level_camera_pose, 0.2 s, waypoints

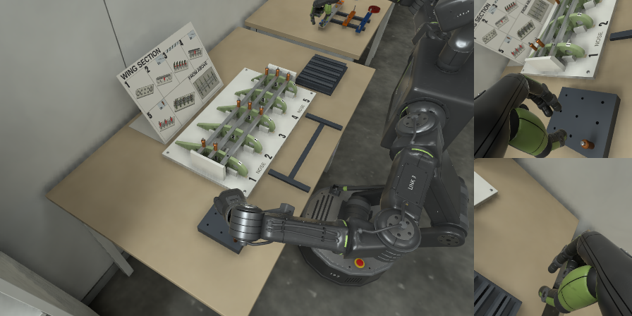R 365 700 1325, 0 100 -1, -90 0 44, 11, tips 15 28 125, 15 65 126, 7 43 74, -10 40 66, -22 39 60. L -3 756 397, -6 100 5, 26 7 -96, 26, tips 15 -27 124, 23 -67 126, 6 -67 125, -10 -40 66, -21 -39 59. Base. Camera 884, 0 78 62, 100 0 0
R591675581500600499410500544011t500500500i500500500m500500500r500500500l500500500 L499689349494600505526507404026t500500500i500500500m500500500r500500500l500500500 B500500500

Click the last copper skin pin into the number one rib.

Rm499501500l501500500 L500696344494600505526506404025l500500499
